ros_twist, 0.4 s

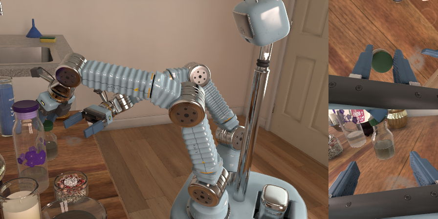R 512 312 840, 23 96 -17, 97 -23 0, 94. L 544 424 904, 58 -8 -81, -14 -99 0, 39. Camera -99 1082 1303, 34 -87 -37, -92 -38 6

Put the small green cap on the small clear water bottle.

right_twist: {linear: {x: 0.000, y: 0.000, z: 0.000}, angular: {x: 0.00, y: 0.00, z: 0.00}}
right_gripper: {position: 0.094}
left_twist: {linear: {x: 0.016, y: -0.002, z: -0.013}, angular: {x: 0.03, y: 0.24, z: 0.00}}
left_gripper: {position: 0.029}
